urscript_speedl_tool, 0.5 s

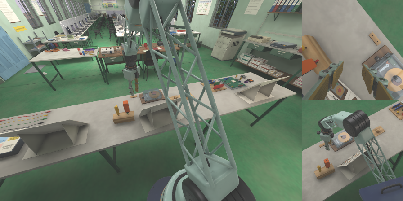R -158 594 772, 0 100 3, 51 -2 86, 60. Camera 810, 0 68 73, 100 0 0

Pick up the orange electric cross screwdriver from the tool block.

speedl(in_tool([-0.048, -0.206, -0.121, 0.00, -0.01, 1.12]), a=5)
rq_move(168)
